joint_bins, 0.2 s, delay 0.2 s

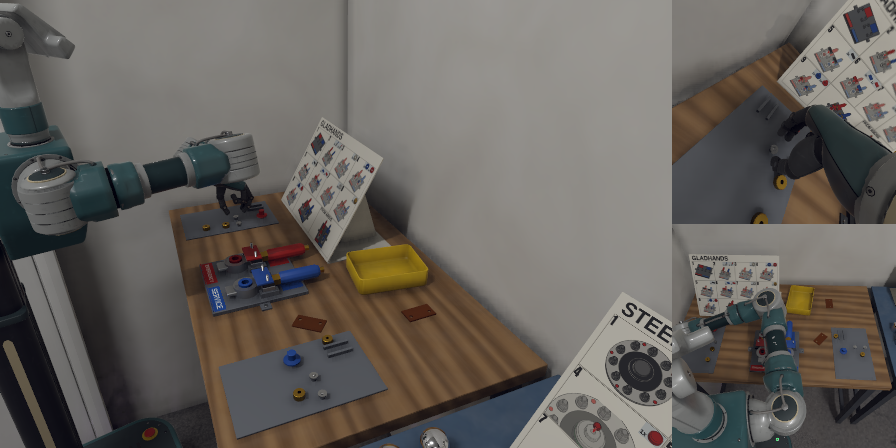R joints 93 4 -104 98 54 -84 105, 509 149 921, 1 0 -100, 100 -8 1, 34, tips 15 24 125, 23 72 126, 6 72 125, -10 40 66, -22 39 59. Torso joints 680. Base. Camera 51 -1087 1530, 49 74 -46, 83 -56 -1

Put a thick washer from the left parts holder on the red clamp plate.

124 127 125 126 124 130 130 55 128 130 128 128 125 128 128 125 128 128 128 128 128 128 128 128 128 128 128
